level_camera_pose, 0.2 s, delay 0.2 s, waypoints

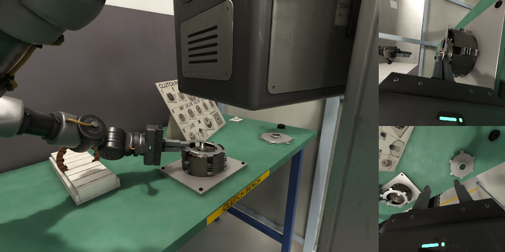R 257 86 811, 0 100 0, 90 0 43, 58. L -24 239 576, 96 17 23, -17 99 -4, 2. Base. Camera 328, -1 29 96, 100 4 0
R564522453500600500590500543058 L494560394596517523483599496002 B500500500

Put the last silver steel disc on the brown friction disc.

L492560394596517522483598496008
